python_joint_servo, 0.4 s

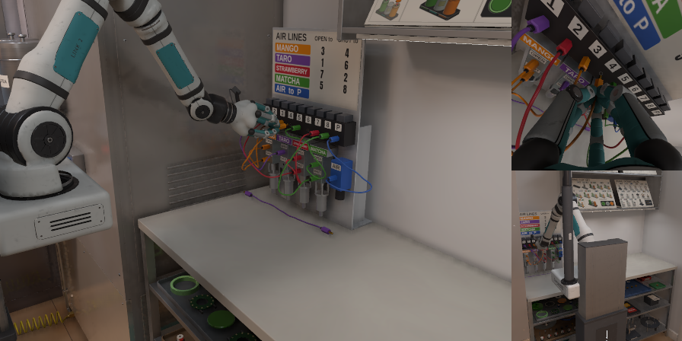R joints -18 27 117 -142 39 -106, 737 117 283, 93 -11 -34, -15 -98 -11, 5, tips 0 -12 148, 10 -4 147, 5 7 146, -7 9 148, -9 -4 147. Torso joints 764. Base. Camera -90 -938 594, 55 77 -32, 81 -59 0
arm.servo_j([-0.310, 0.475, 2.045, -2.483, 0.680, -1.841])
arm.gripper.move(0.005)
arm.move_thumb(0.000, -0.012, 0.148)
arm.move_index(0.010, -0.004, 0.147)
arm.move_middle(0.005, 0.007, 0.146)
arm.move_ring(-0.007, 0.009, 0.148)
arm.move_little(-0.009, -0.004, 0.147)
torso.move(0.764)
base.move(0.000, 0.000, 0.000)

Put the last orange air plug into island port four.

arm.servo_j([-0.308, 0.496, 2.014, -2.465, 0.673, -1.859])
arm.gripper.move(0.000)
arm.move_thumb(0.000, -0.008, 0.147)
arm.move_index(0.004, -0.001, 0.144)
arm.move_middle(0.003, 0.004, 0.144)
arm.move_ring(0.000, -0.001, 0.141)
arm.move_little(-0.003, -0.001, 0.144)
